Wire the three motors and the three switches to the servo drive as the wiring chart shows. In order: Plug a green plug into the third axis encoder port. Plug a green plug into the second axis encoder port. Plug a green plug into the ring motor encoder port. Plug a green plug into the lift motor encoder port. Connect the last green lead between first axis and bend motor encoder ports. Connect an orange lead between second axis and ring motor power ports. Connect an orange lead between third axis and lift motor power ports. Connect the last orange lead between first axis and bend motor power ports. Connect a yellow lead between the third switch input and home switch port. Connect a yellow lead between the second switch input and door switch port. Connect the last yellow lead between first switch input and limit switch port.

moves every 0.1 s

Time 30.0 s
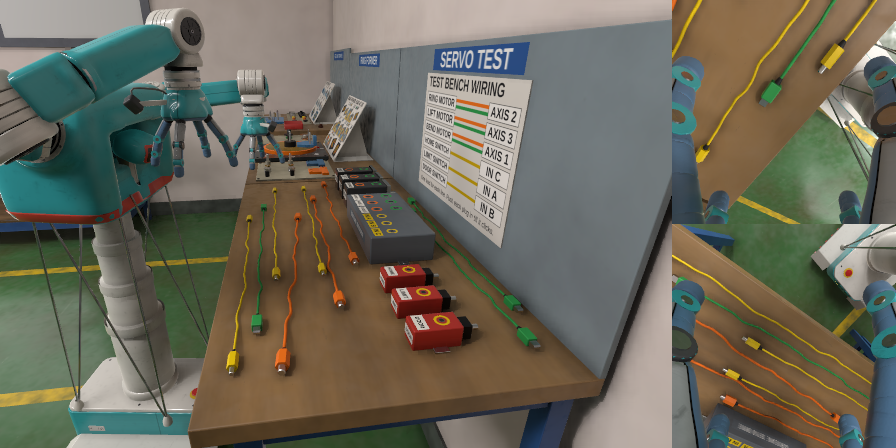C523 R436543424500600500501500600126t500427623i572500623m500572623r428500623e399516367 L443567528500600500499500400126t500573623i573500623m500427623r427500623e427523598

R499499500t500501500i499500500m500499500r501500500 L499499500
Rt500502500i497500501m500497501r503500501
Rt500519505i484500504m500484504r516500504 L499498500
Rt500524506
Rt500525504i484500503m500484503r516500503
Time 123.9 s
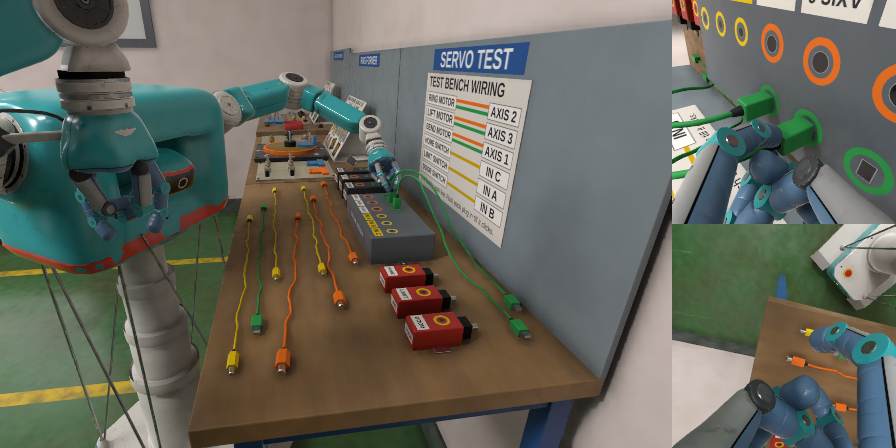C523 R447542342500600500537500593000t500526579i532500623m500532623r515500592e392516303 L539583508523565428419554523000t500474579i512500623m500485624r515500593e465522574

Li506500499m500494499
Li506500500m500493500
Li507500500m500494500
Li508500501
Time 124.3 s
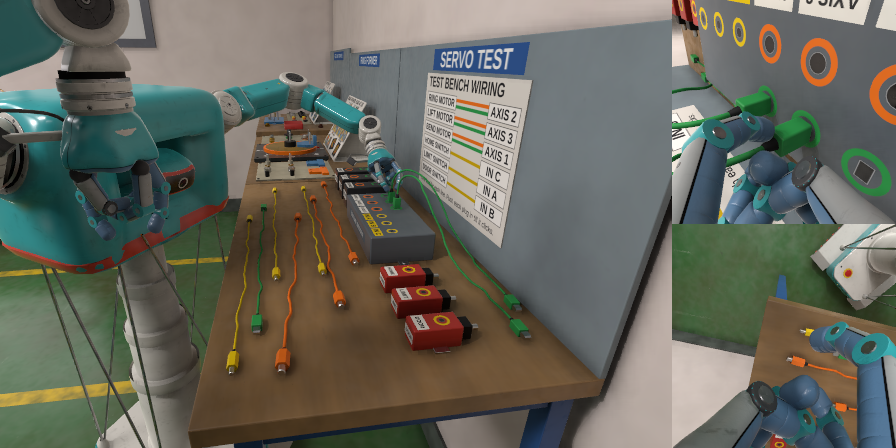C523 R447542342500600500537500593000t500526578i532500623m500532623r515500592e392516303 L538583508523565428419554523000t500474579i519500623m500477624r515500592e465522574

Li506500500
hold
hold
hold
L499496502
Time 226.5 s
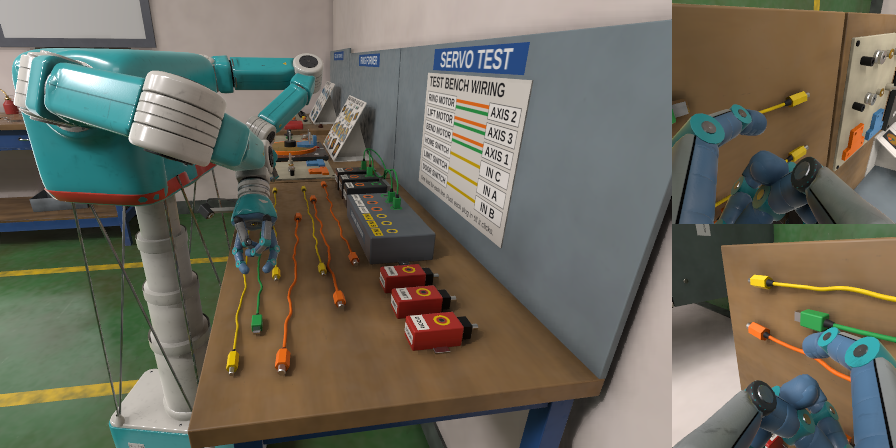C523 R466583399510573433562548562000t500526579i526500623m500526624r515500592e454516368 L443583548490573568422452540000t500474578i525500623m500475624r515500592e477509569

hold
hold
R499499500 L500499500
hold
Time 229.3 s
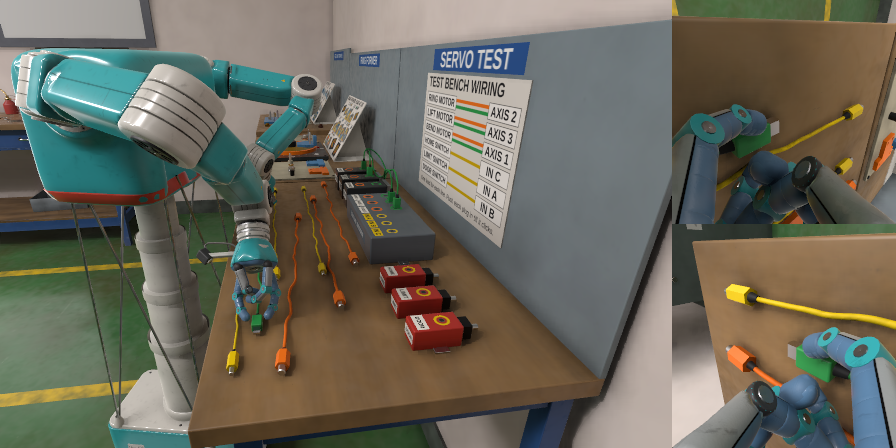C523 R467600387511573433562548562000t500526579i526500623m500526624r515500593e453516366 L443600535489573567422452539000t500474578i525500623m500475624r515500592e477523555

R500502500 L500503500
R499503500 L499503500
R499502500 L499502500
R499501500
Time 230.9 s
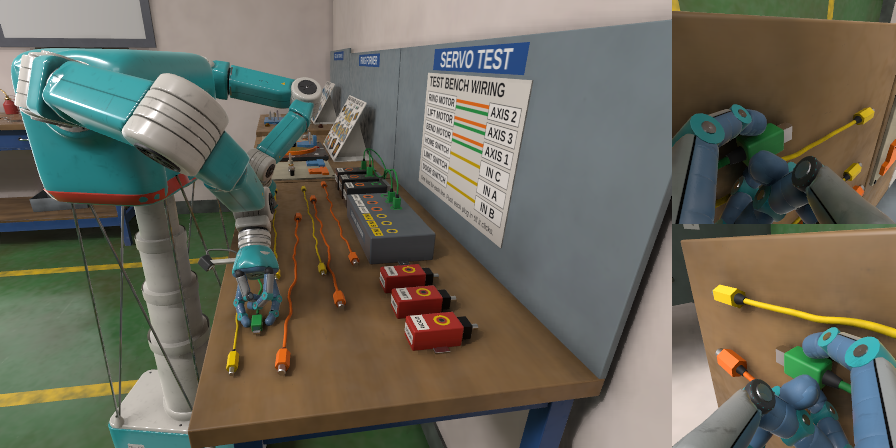C523 R468603387511573433562548562000t500526579i526500623m500526624r515500592e454518367 L443603535488574567422452539000t500474579i525500623m500475624r515500592e477526555

Rm500501499
Ri502500500m500503499
Ri502500501m500504499
Ri503500501m500502500
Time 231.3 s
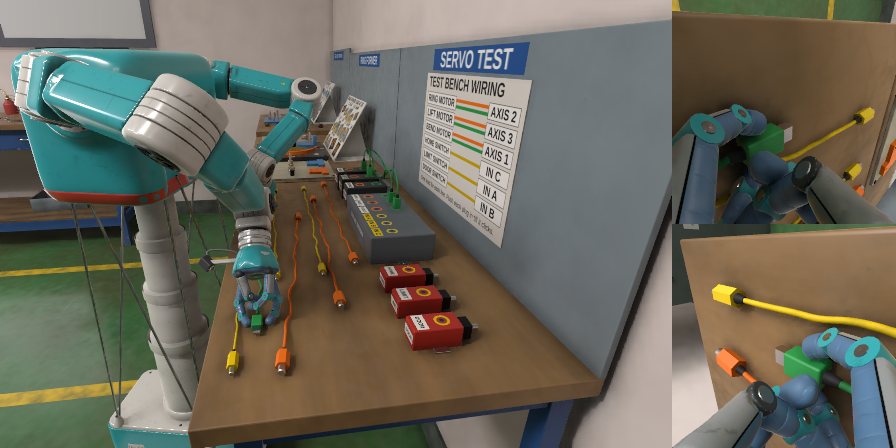C523 R468603387511573433562548562000t500526579i526500623m500527622r515500593e454518367 L443603535488574567422452539000t500474578i525500623m500475624r515500592e477526555

R499498500i504500502m500501502
hold
Ri503500502m500498502
Ri494500501m500494501
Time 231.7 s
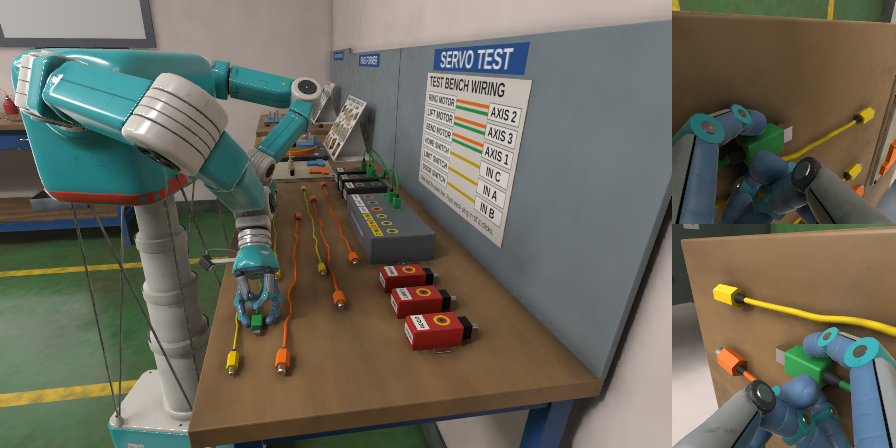C523 R468603387511573433562548562000t500526579i526500624m500527624r515500592e454518367 L443603535488574567422452539000t500474579i525500623m500475624r515500592e477526555

Rm500494501
Ri494500501m500494501
Ri494500501m500492500
Ri492500499m500491498 L499499500
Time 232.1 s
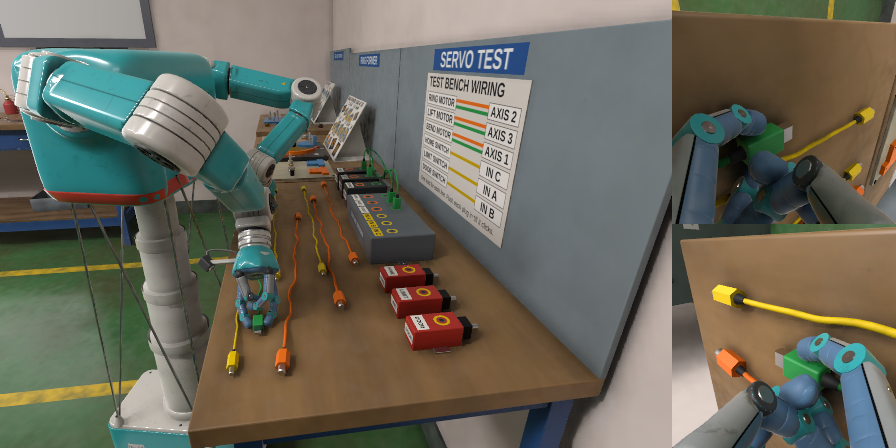C523 R467603387511573433562548562000t500526578i521500626m500520625r515500593e454518367 L443603535488574567422452539000t500474579i525500623m500475624r515500592e477526555

Ri490500498m500489497
Ri489500497m500490497
hold
hold
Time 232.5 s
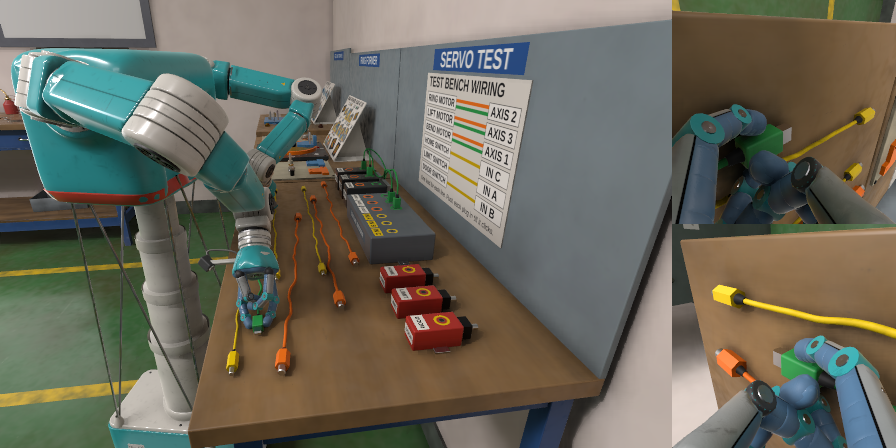C523 R467603386511573433562548562000t500526579i519500626m500519626r515500592e454518367 L443603535488574567422452539000t500474578i525500623m500475624r515500592e477526555

Ri488500496m500489497
Ri486500494m500487495
hold
Rm500486494
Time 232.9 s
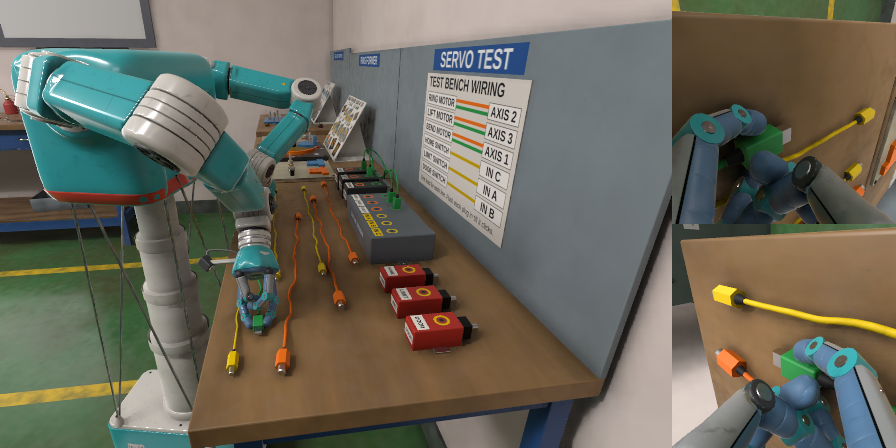C523 R467603386511573433562548562000t500526579i518500626m500519626r515500592e454518367 L443603535488574567422452539000t500474579i525500623m500475624r515500592e477526555

Ri488500495
hold
hold
hold
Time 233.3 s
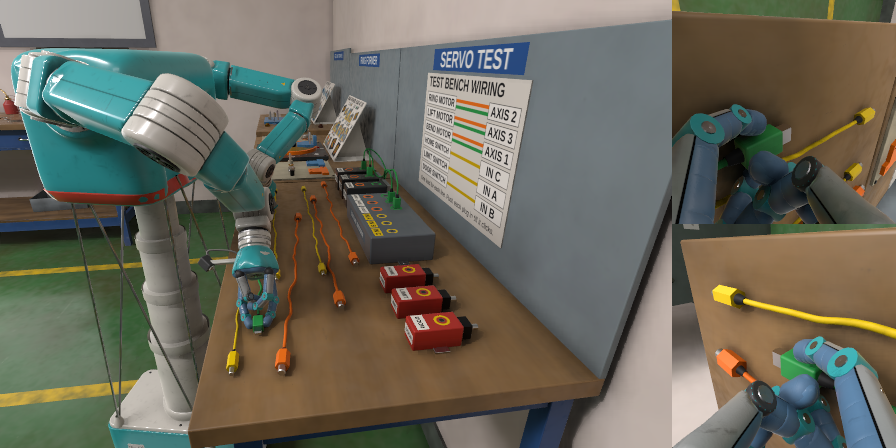C523 R467603386511573433562548562000t500526579i518500626m500519626r515500593e454518367 L443603535488574567422452539000t500474578i525500623m500475624r515500592e477526555

hold
Li493500500m500508499
Li494500501m500506501
Li494500501m500506501
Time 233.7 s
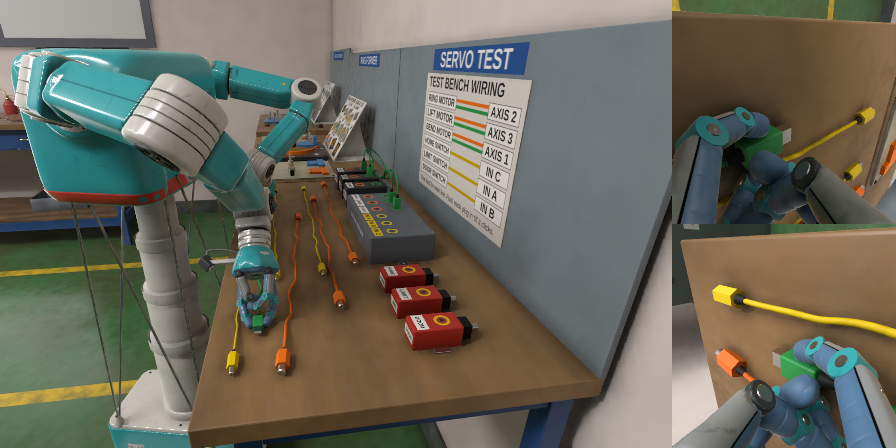C523 R467603386511573433562548562000t500526579i518500626m500519626r515500592e454518367 L443603535488574567422452539000t500474579i522500624m500479624r515500592e477526555

Li494500501m500506501
Li494500500m500506500
Li494500500m500508499
Li492500499m500509498
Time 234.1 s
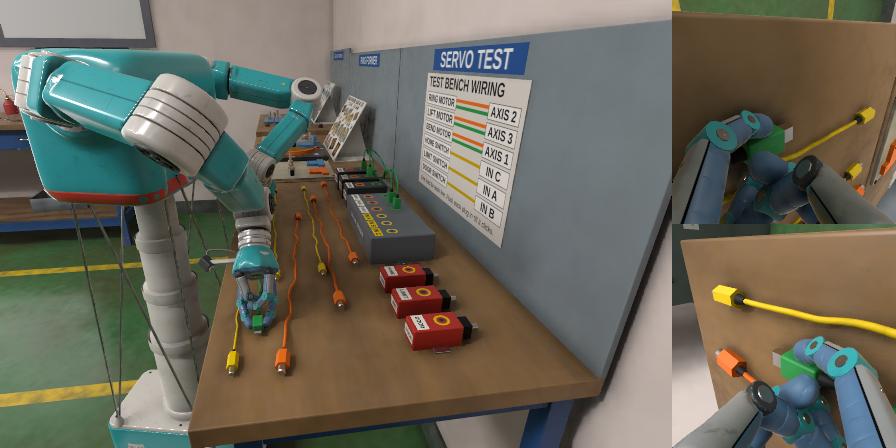C523 R467603386511573433562548562000t500526579i518500626m500519626r515500593e454518367 L443603535488574567422452539000t500474579i520500626m500481626r515500592e477526555

hold
hold
hold
Li495500497m500507497
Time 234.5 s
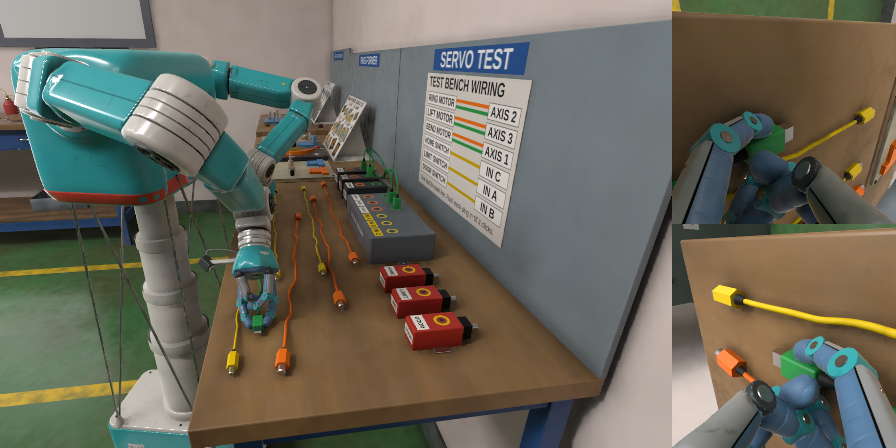C523 R467603386511573433562548562000t500526579i518500626m500519626r515500593e454518367 L443603535488574567422452539000t500474579i519500627m500481627r515500593e477526555

Li486500495m500514494
hold
Li486500495
Li487500495
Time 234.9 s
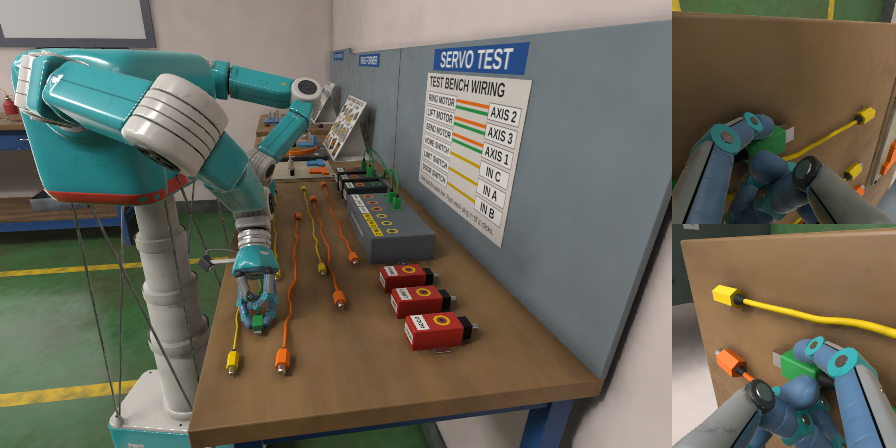C523 R467603387511573433562548562000t500526579i518500626m500519626r515500592e454518367 L443603535488574567422452539000t500474579i519500626m500482626r515500593e477526555

hold
hold
hold
hold
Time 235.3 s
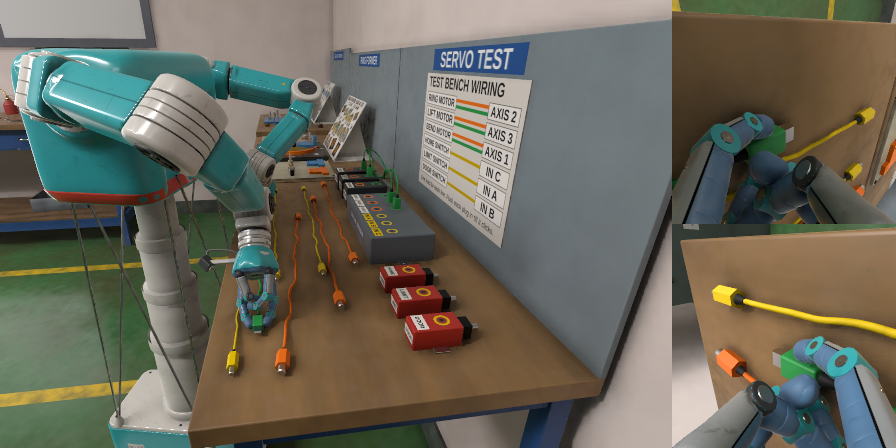C523 R467603387511573433562548562000t500526579i518500626m500519626r515500593e454518367 L443603535488574567422452539000t500474579i519500626m500482626r515500593e477526555

R499492502500501501500 L500492499499500500500
R499485505501502501500 L501485497498499501500
R500477507502503501500 L502477495495499501500
R502471507503503502500 L503470494492499501500
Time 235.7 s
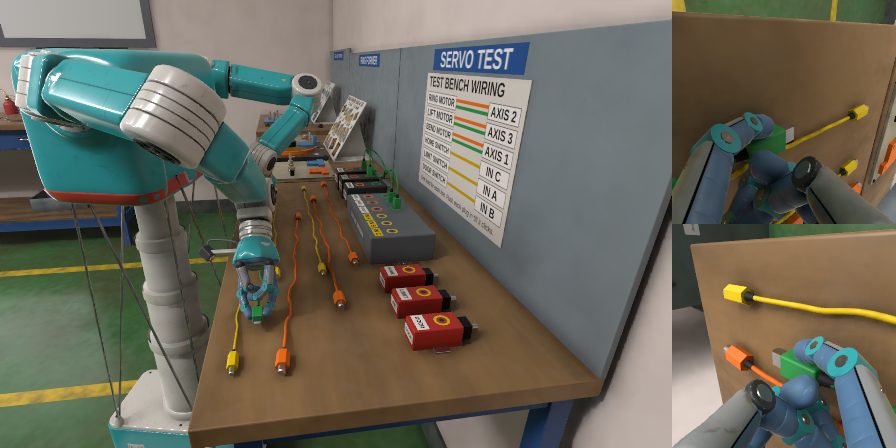C523 R467598388508574434563548561000t500526579i518500626m500519626r515500592e454515366 L444598534487576564422453541000t500474579i519500626m500482626r515500593e477521557

R505466505506503503500 L507466495490498500500
R508463503510502503500 L512464496488498499500
R511464503513501502500 L514464498487497498500
R515466502515501502500 L515466500487497497500
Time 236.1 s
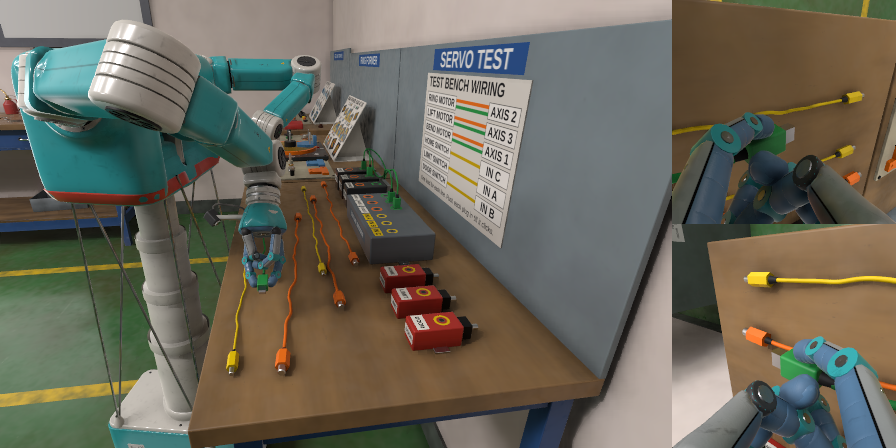C523 R470585390504581442563543565000t500526579i518500626m500519626r515500593e449503360 L448585532486585551420460545000t500474579i519500626m500482626r515500592e476508569

R517470503516501502500 L517470501487497497500
R517473503515501501500 L518473500486496497500
R518475503514501500500 L519476499486496496500
R520477503515502501500 L521478499486496496500
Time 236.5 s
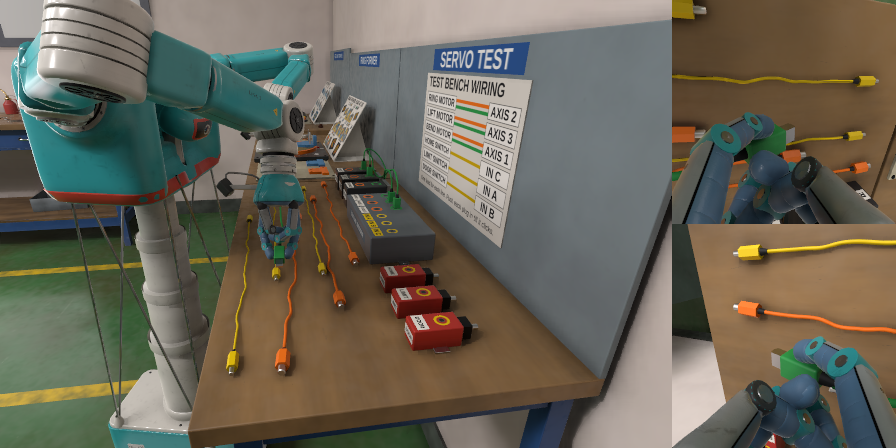C523 R479572392501594465563527573000t500526579i518500626m500519626r515500593e441496354 L457572531489595529415476548000t500474579i519500626m500482626r515500593e469498584

R520479504514503501500 L522480500486496496500
R521480505513503501500e497493499 L523480501486496495500
R521482507513503501500 L524482501486495495500
R523482507513504500500 L525483501486495495500
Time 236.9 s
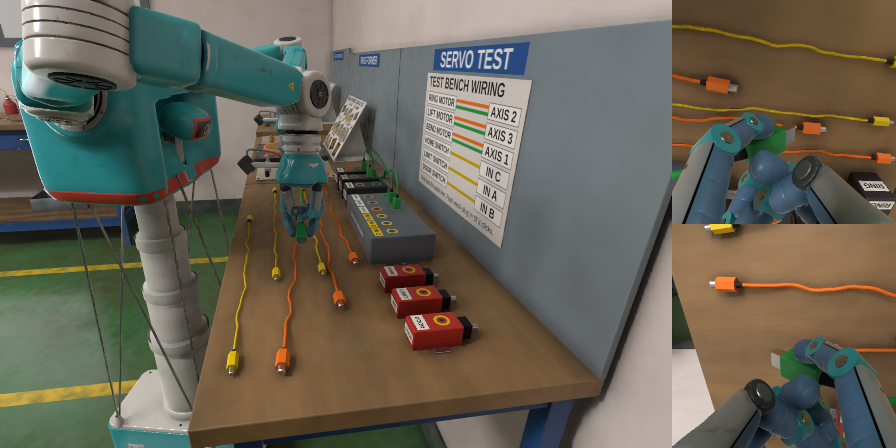C523 R488564395497599485566513574000t500526579i518500626m500519626r515500592e440494353 L468564531495600507411493545000t500474579i519500626m500482626r515500593e460494597

R523484507513504500500 L526484501486495495500
R524484508513503500500 L528485501486495495500
R524486509512503500500 L530487501486496495500
R524488509512503500500 L531489501486496495500
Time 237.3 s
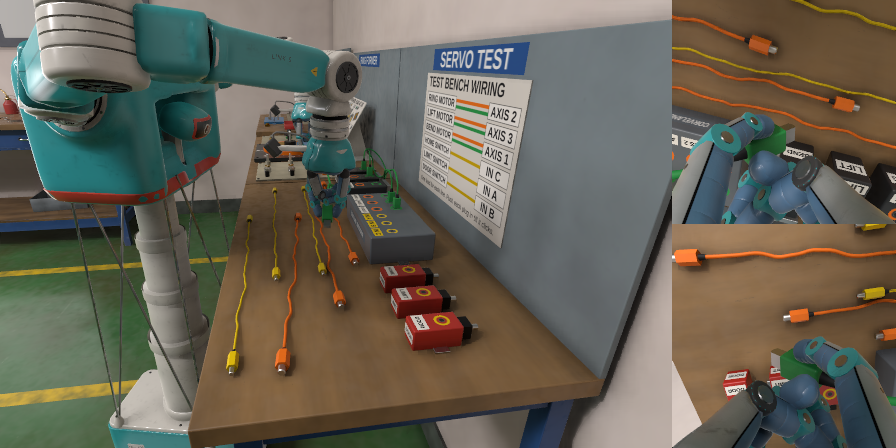C523 R499558399497600505570499571000t500526579i518500626m500519626r515500593e442495355 L481558531503599486408508539000t500474579i519500626m500482626r515500593e453494605

R525491509512503500500 L533492500486497495500
R526493510512504500500 L535495498486498494500e495505506
R526494511511503500500 L537497499486499494500
R525495510510502499500 L537500500487500495500
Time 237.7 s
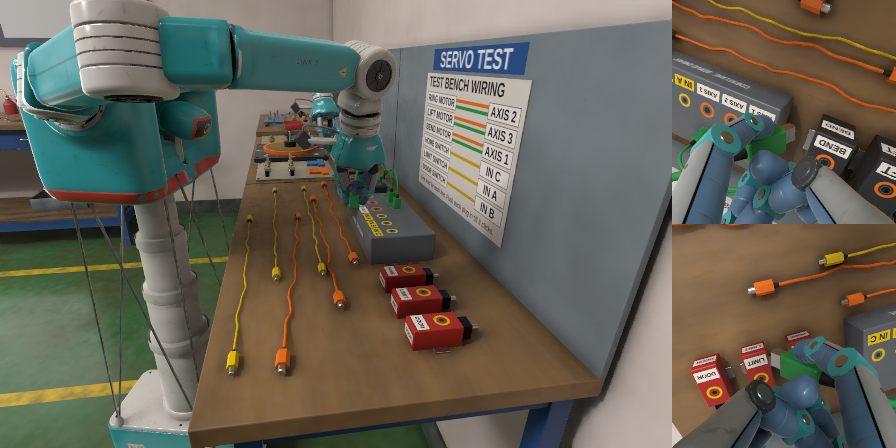C523 R509555404496598521573488567000t500526579i518500626m500519626r515500592e448499360 L495556530511594468408522533000t500474579i519500626m500482626r515500593e450496608

R524497510510502499500 L537502499487501495500
R523497509509503499500 L536503497487503494500
R521497509509503499500 L536505497488503494500
R520497509508502499500 L535506497489503495500
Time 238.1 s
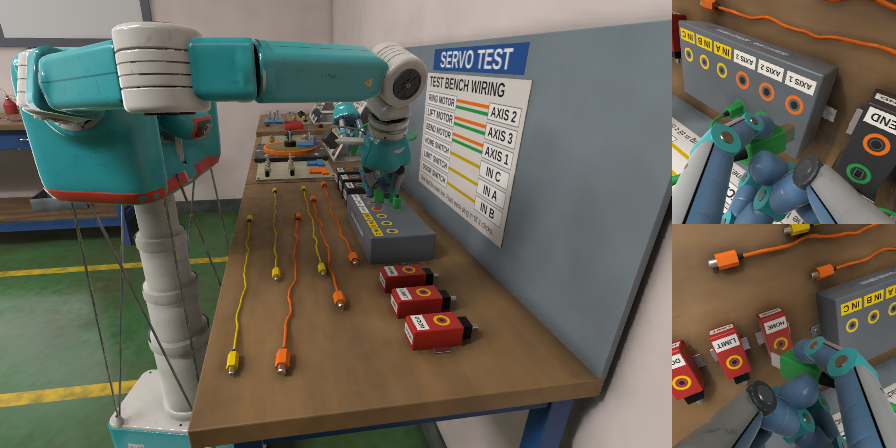C523 R522554409498593537576477561000t500526579i518500626m500519626r515500593e453503366 L514558529517584448412536530000t500474579i519500626m500482626r515500592e453504607

R520497510508502499500 L534508496489505495500
R520498512508503499500 L534511495489506495500e514524486
R519499513507504499500 L532516493490507496500
R515501513505504499500 L528520491491508497500
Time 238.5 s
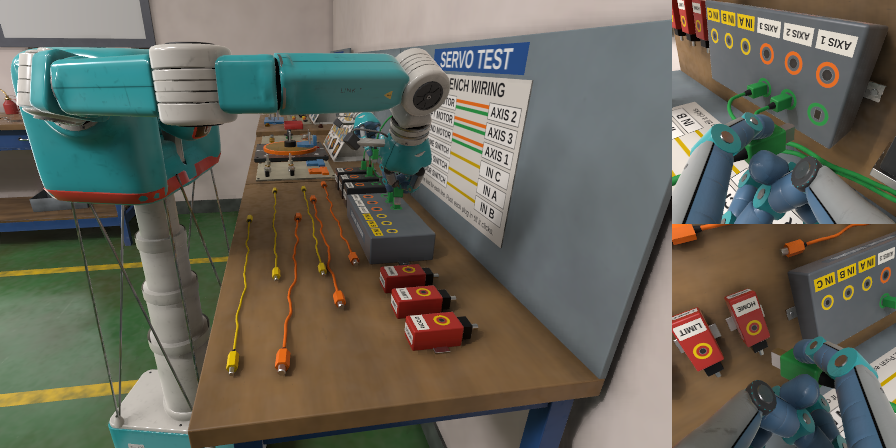C523 R531554414501588548578470555000t500526579i518500626m500519626r515500593e459507375 L529563526517573434417547530000t500474579i519500626m500482626r515500593e459515601

R511503513504504499500 L521527491492508498500
R508504513503504499500 L515530492494508498500
R506504512502502499500 L508531495497506498500
R504504509 L504528497499504499500
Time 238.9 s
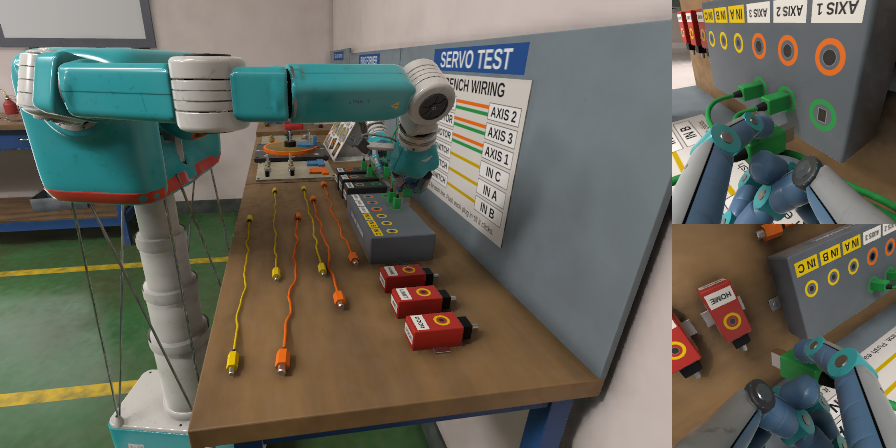C523 R535556420504586552580466549000t500526579i518500626m500519626r515500592e461510380 L536576523510566426422551535000t500474579i519500626m500482626r515500593e465529590

R502503506 L502522499
R501502504 L500515499
L499507499
R499499499500501500500
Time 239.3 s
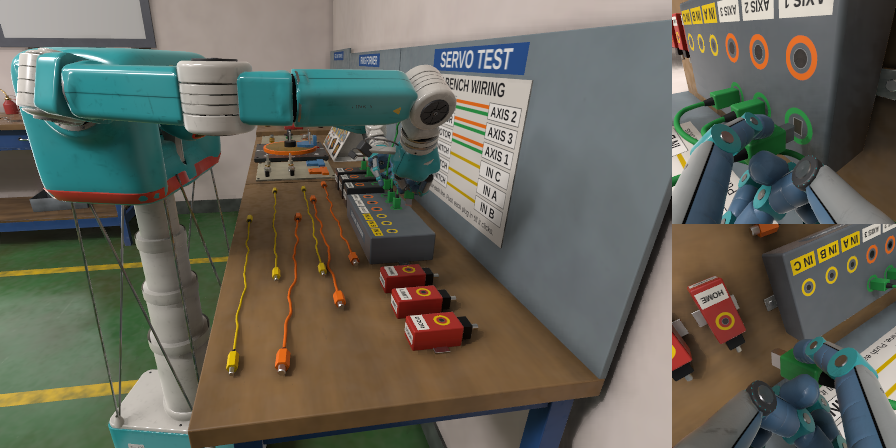C523 R536558422504585552580466549000t500526579i518500626m500519626r515500593e462511382 L537584522509566425423552536000t500474579i519500626m500482626r515500593e465533586

L499499500
hold
hold
hold
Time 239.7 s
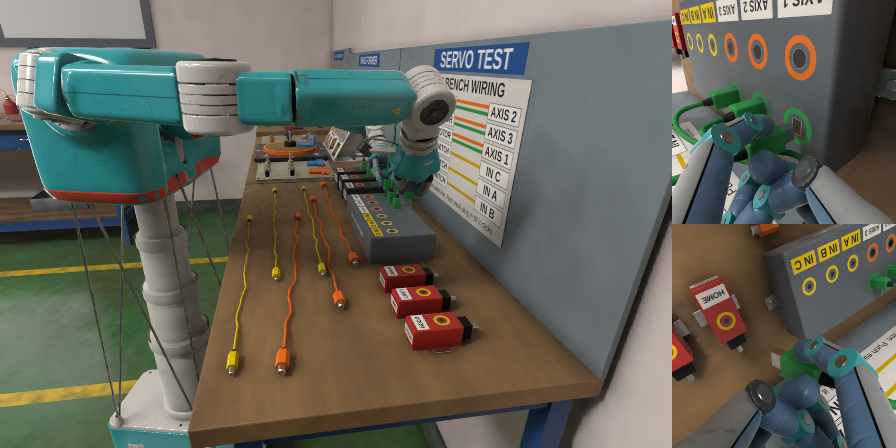C523 R536558422504585552581466549000t500526579i518500626m500519626r515500592e462511382 L537584522509566425422552536000t500474579i519500626m500482626r515500593e465533586

hold
L499499500
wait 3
L499499500
L499500500499499500500
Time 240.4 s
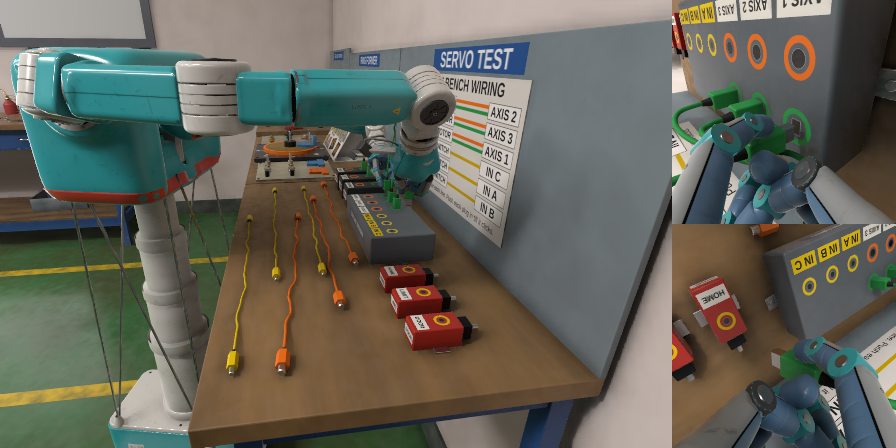C523 R536558421504585552581466549000t500526579i518500626m500519626r515500593e462511382 L537584522509566425422552536000t500474579i519500626m500482626r515500593e465533586

L499501500
L499501501499499499500
L499500500499498499500
hold
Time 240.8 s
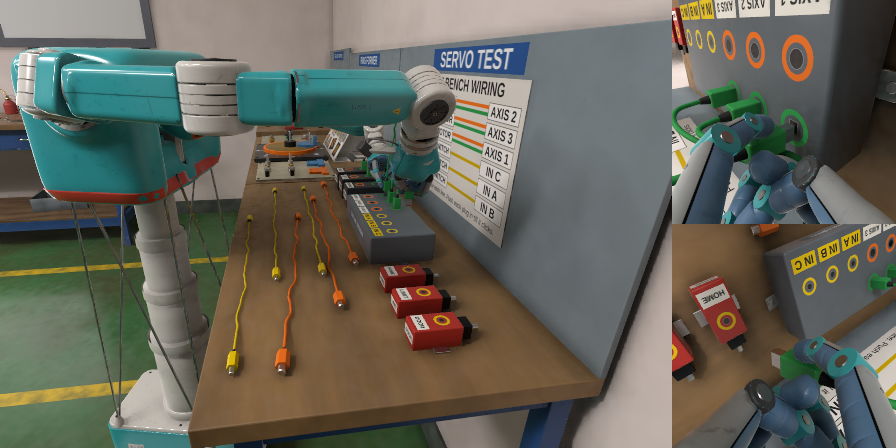C523 R536558421504585552581466549000t500526579i518500626m500519626r515500592e462511382 L537585522511565425422553533000t500474579i519500626m500482626r515500593e464535587

L499499499499499500500
hold
L498499500500499500500
L499499500
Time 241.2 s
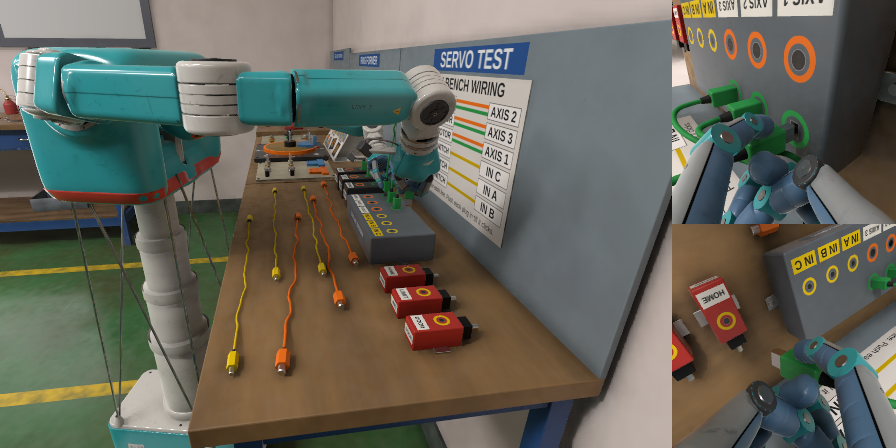C523 R536558421504585552581466549000t500526579i518500626m500519626r515500593e462511382 L537585522512564424422553532000t500474579i519500626m500482626r515500592e464535588

L499499500
hold
hold
hold
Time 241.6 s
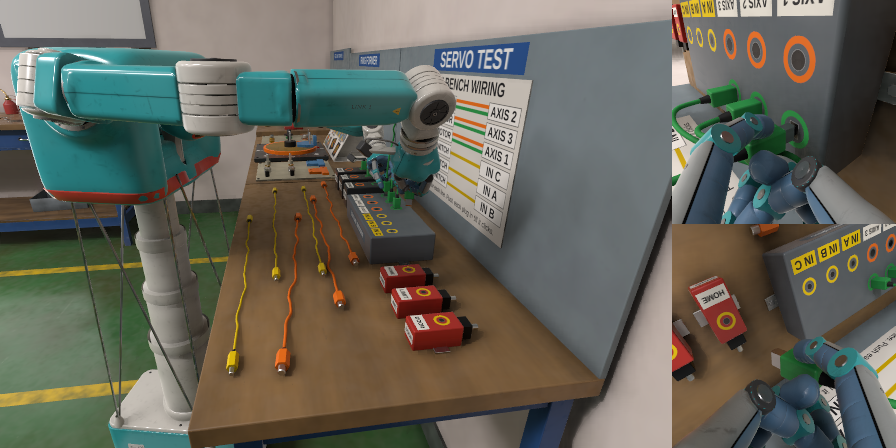C523 R536558422504585552581466549000t500526579i518500626m500519626r515500592e462511382 L537585522512564424421553532000t500474579i519500626m500482626r515500593e464535588

L499499501
L500500501
hold
L499500500
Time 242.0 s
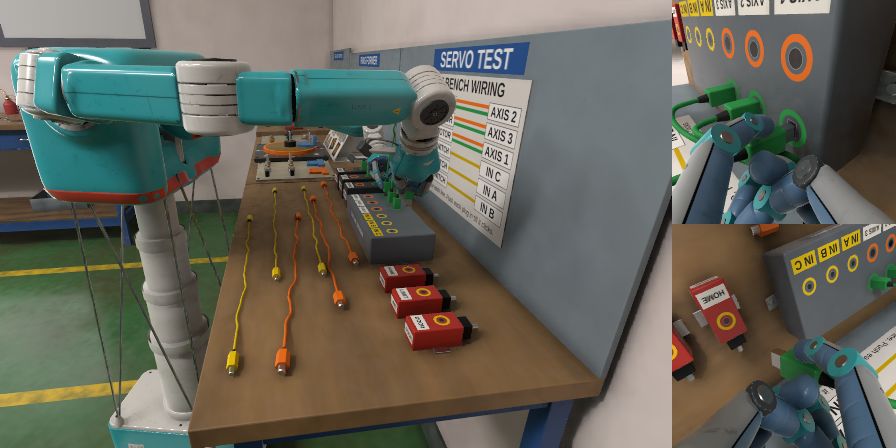C523 R536558421504585552581466549000t500526579i518500626m500519626r515500593e462511382 L537586522512564424422553532000t500474579i519500626m500482626r515500592e464535588

hold
hold
L499500500e501498501
Re500497500
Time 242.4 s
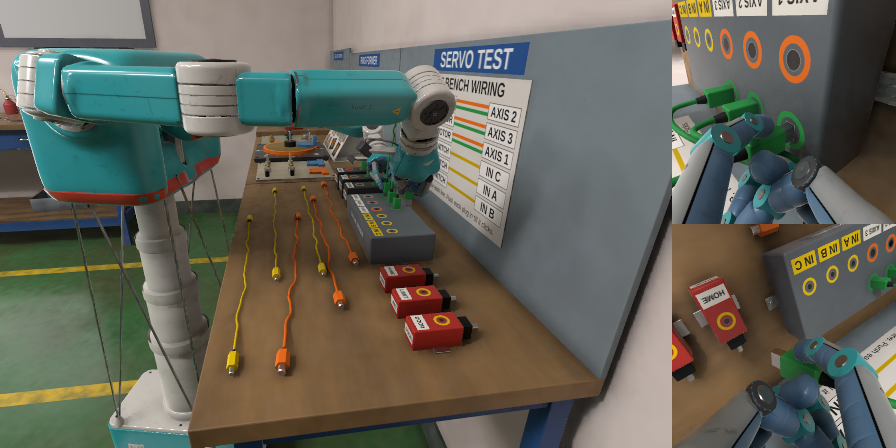C523 R536558421504585552581466549000t500526579i518500626m500519626r515500593e462511382 L537587522512564424421553532000t500474579i519500626m500482626r515500593e464535588

L499499500
L499500500
hold
L499500500
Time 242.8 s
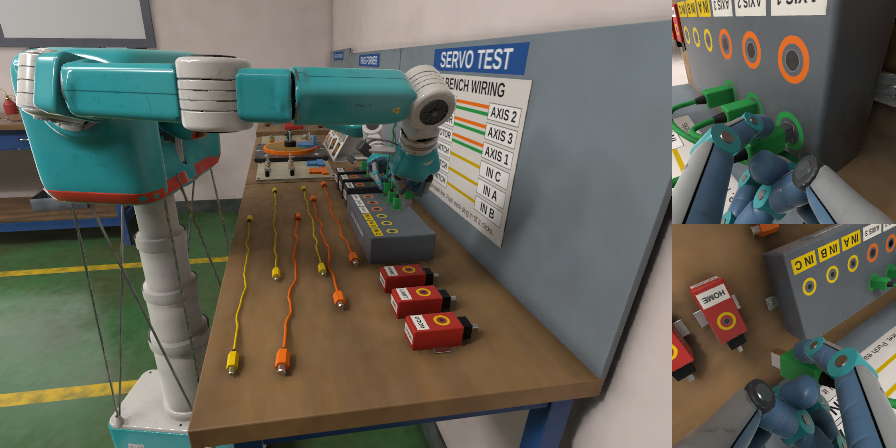C523 R536558421504585552581466549000t500526579i518500626m500519626r515500592e462510382 L537587522512564424422553532000t500474579i519500626m500482626r515500593e464535588

L499501500
hold
L500501500
L500501500
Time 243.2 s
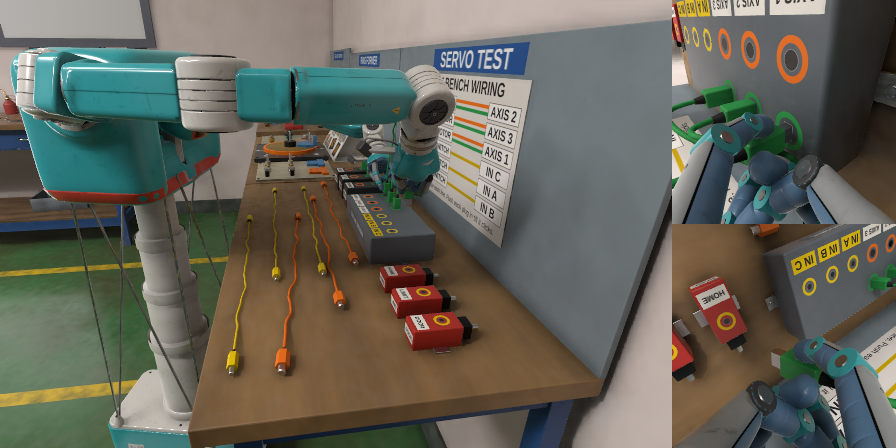C523 R536558421504585552581466549000t500526579i518500626m500519626r515500593e462510382 L537587522512564424422553532000t500474579i519500626m500482626r515500592e464535587

L500501500
L499502500
L499502500
hold
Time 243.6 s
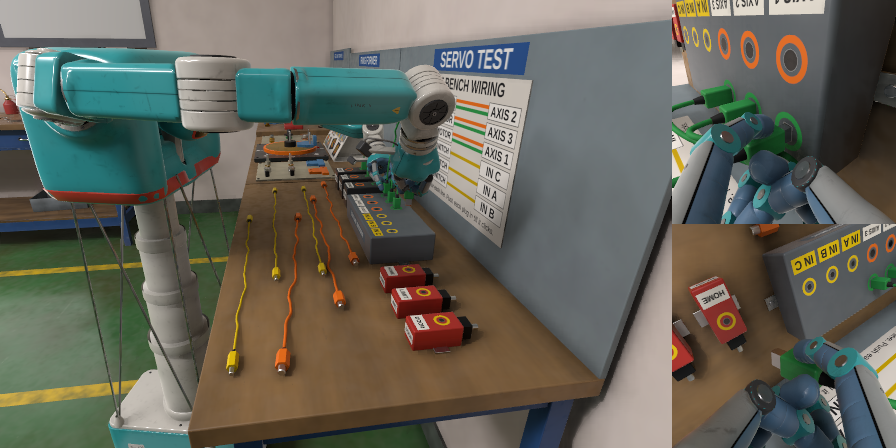C523 R536558421504585552581466549000t500526579i518500626m500519626r515500592e462510382 L537587522512564424422553532000t500474579i519500626m500482626r515500593e464535587

L499499500500500500500
hold
hold
hold
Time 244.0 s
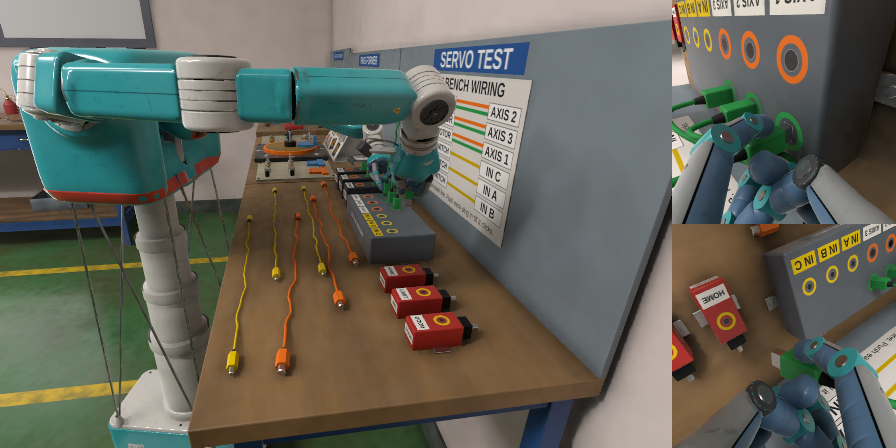C523 R536558422504585552581466549000t500526579i518500626m500519626r515500593e462510382 L537587522512564424422553532000t500474579i519500626m500482626r515500592e464535587

hold
hold
L500499501
hold
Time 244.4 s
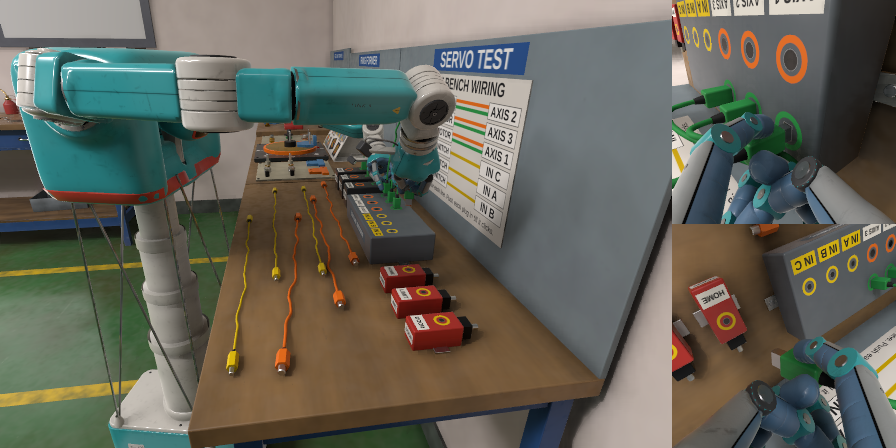C523 R536558421504585552581466549000t500526579i518500626m500519626r515500593e462510382 L537587522512564424422553532000t500474579i519500626m500482626r515500593e464535587

L499500500
L499501500
hold
L499502500
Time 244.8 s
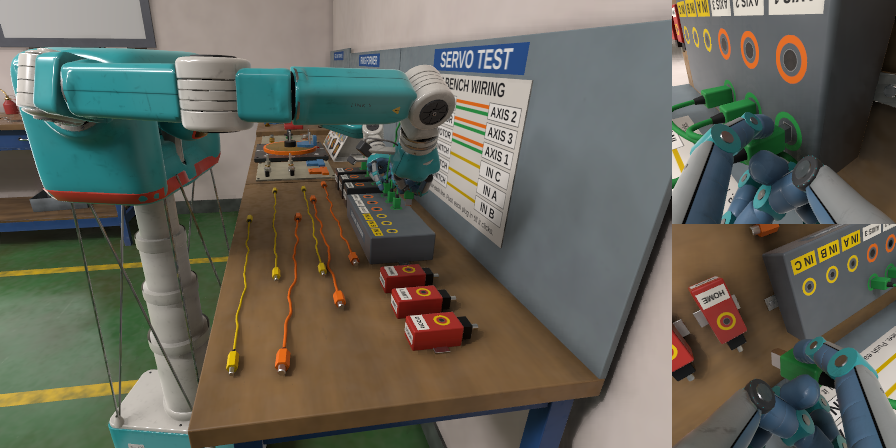C523 R536558421504585552581466549000t500526579i518500626m500519626r515500592e462510382 L537587522512564424422553532000t500474579i519500626m500482626r515500593e464535587

hold
L499502501
L499499500
hold
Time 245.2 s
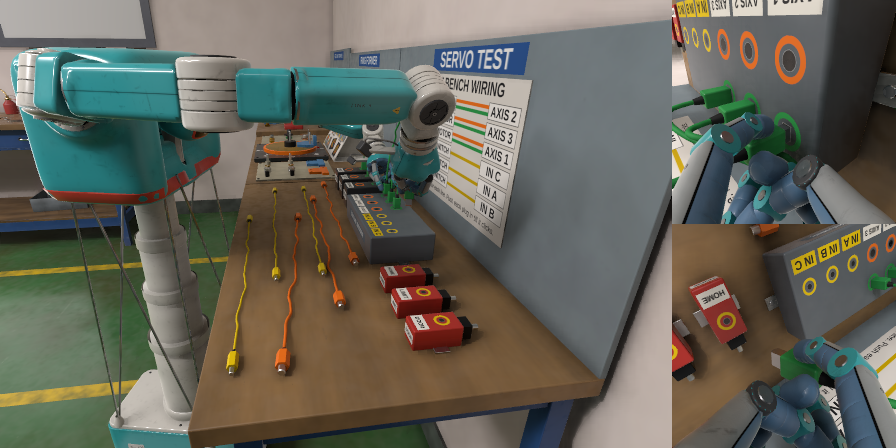C523 R536558421504585552581466549000t500526579i518500626m500519626r515500593e462510382 L537587522512564424422553532000t500474579i519500626m500482626r515500592e464535587

hold
hold
hold
hold
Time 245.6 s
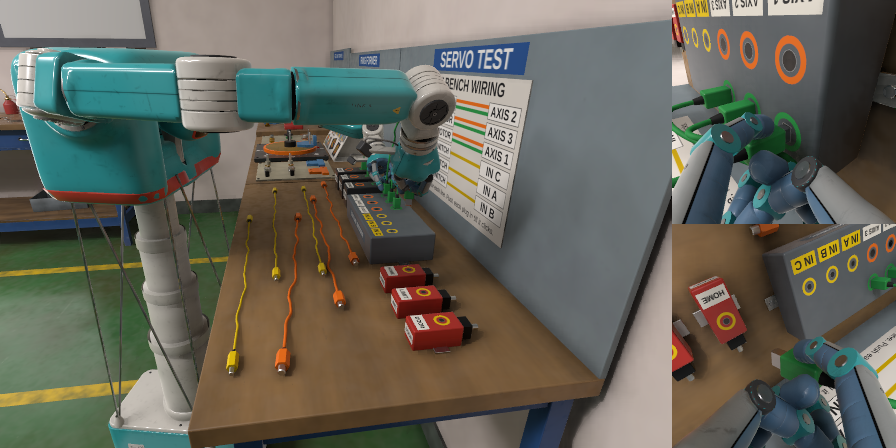C523 R536558422504585552581466549000t500526579i518500626m500519626r515500592e462510382 L537587522512564424422553532000t500474579i519500626m500482626r515500593e464535587

hold
hold
L500499501
hold
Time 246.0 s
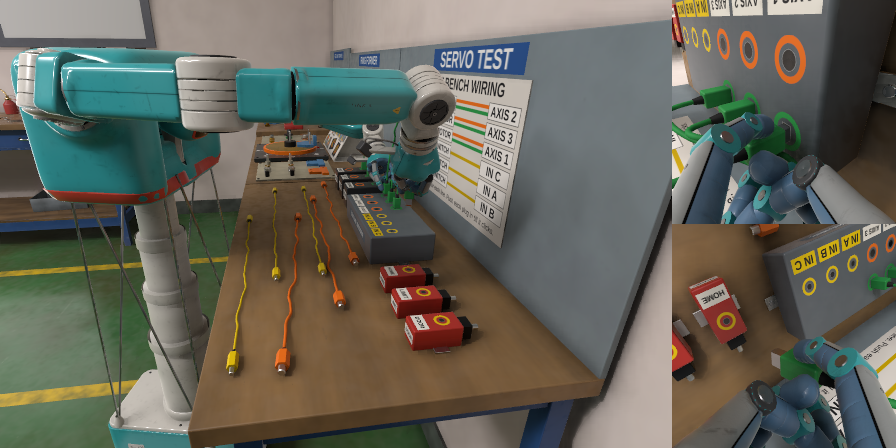C523 R536558421504585552581466549000t500526579i518500626m500519626r515500593e462510382 L537587522512564424422553532000t500474579i519500626m500482626r515500592e464535587

L499500500
hold
hold
L499501500
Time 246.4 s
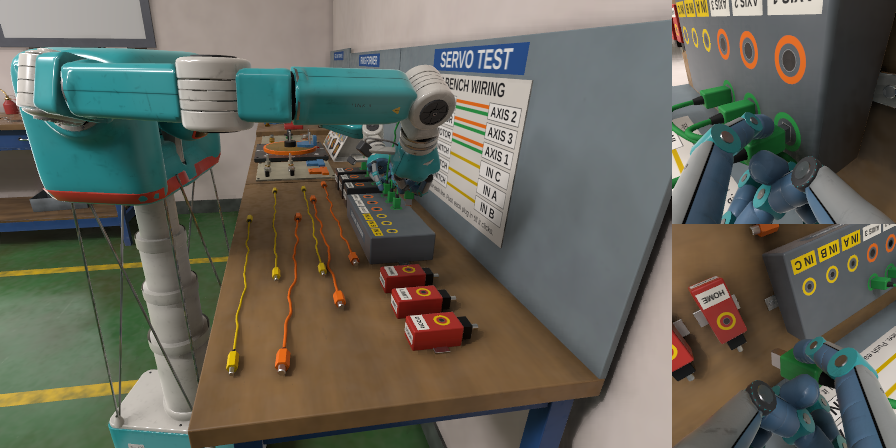C523 R536558421504585552581466549000t500526579i518500626m500519626r515500593e462510382 L537587522512564424422553532000t500474579i519500626m500482626r515500593e464535587

hold
L499502500
L499503500
hold
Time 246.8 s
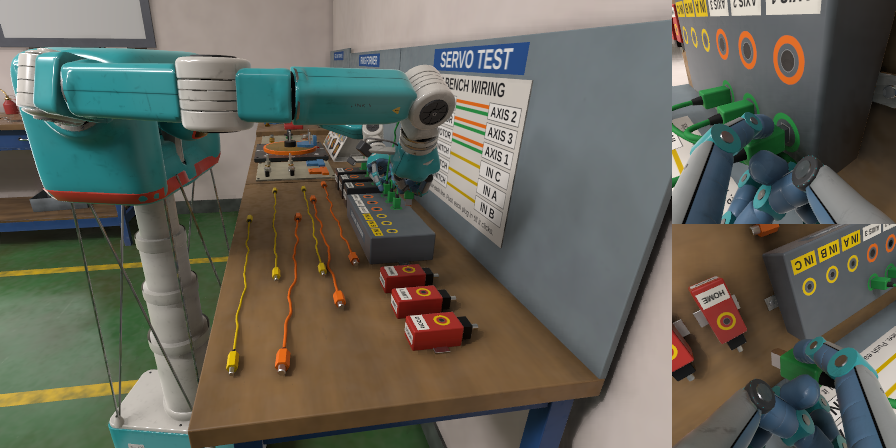C523 R536558421504585552581466549000t500526579i518500626m500519626r515500592e462510382 L537588522513564424422554532000t500474579i519500626m500482626r515500593e464536587

hold
Li502500500m500499500
Li508500500m500492500
Li507500499m500494499
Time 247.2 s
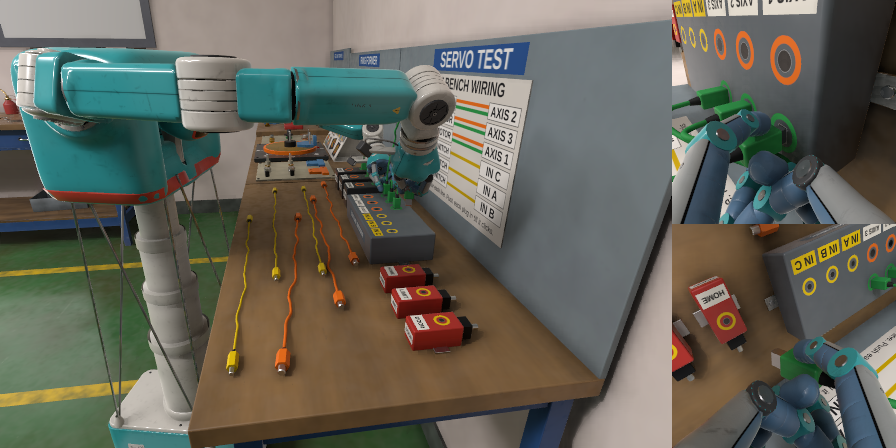C523 R536558422504585552581466549000t500526579i518500626m500519626r515500593e462510382 L537588522512564424422553532000t500474579i523500626m500478626r515500592e464536587

L499500500i507500499m500493499
Li503500499m500497499
Li501500499m500499499
Li499500498
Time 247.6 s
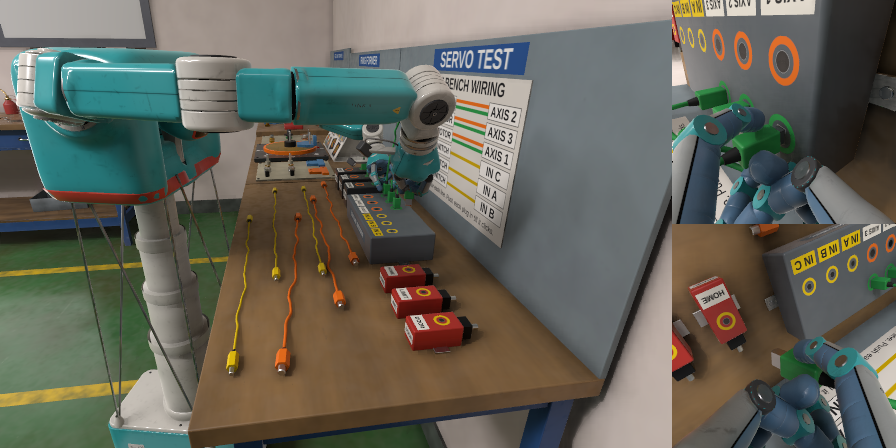C523 R536558422504585552581466549000t500526579i518500626m500519626r515500592e462510382 L537589522512564424422553532000t500474579i527500625m500474625r515500593e464536587

Lm500500498
Lm500500499
hold
hold
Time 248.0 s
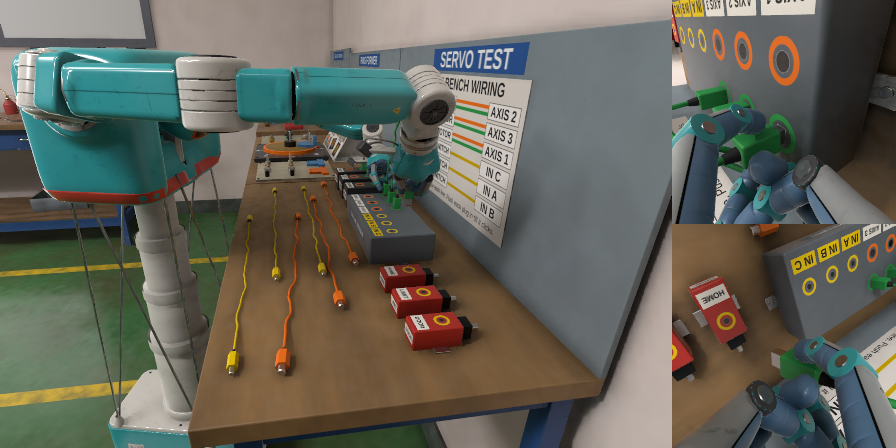C523 R536558422504585552581466549000t500526579i518500626m500519626r515500593e462510382 L537589522512564424422553532000t500474579i526500624m500474623r515500592e464536587

hold
hold
hold
hold
